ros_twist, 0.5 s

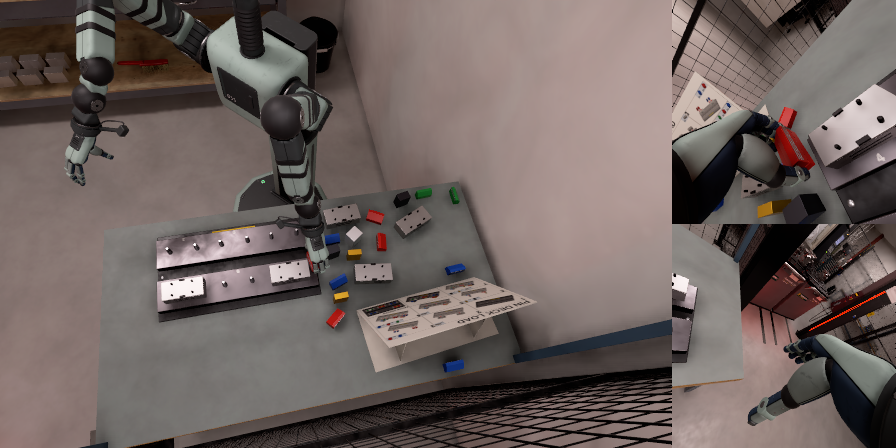R 539 -159 1178, 0 0 -100, 100 0 0, 81, tips 13 -10 103, 18 89 104, 3 90 105, -11 90 102. L 354 434 1004, 1 0 -100, -56 -83 0, 50, tips 12 -9 105, 18 -71 105, 3 -72 106, -11 -64 102. Base. Camera 689 636 2129, -38 -17 -91, -56 82 8

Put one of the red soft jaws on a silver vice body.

right_twist: {linear: {x: 0.000, y: -0.001, z: 0.000}, angular: {x: 0.00, y: 0.00, z: 0.00}}
right_gripper: {position: 0.081}
right_thumb: {thumb_x: 0.000, thumb_y: 0.000, thumb_z: 0.000}
right_index: {index_x: 0.000, index_y: 0.000, index_z: 0.000}
right_middle: {middle_x: 0.000, middle_y: 0.000, middle_z: 0.000}
right_ring: {ring_x: 0.000, ring_y: 0.000, ring_z: 0.000}
left_twist: {linear: {x: 0.066, y: -0.050, z: -0.018}, angular: {x: 0.01, y: 0.00, z: -0.30}}
left_gripper: {position: 0.036}
left_thumb: {thumb_x: -0.004, thumb_y: 0.030, thumb_z: 0.012}
left_index: {index_x: 0.001, index_y: -0.017, index_z: 0.004}
left_middle: {middle_x: 0.002, middle_y: -0.008, middle_z: 0.002}
left_ring: {ring_x: 0.000, ring_y: 0.000, ring_z: 0.000}
cmd_vel: {linear: {x: 0.000, y: 0.000}, angular: {z: 0.000}}
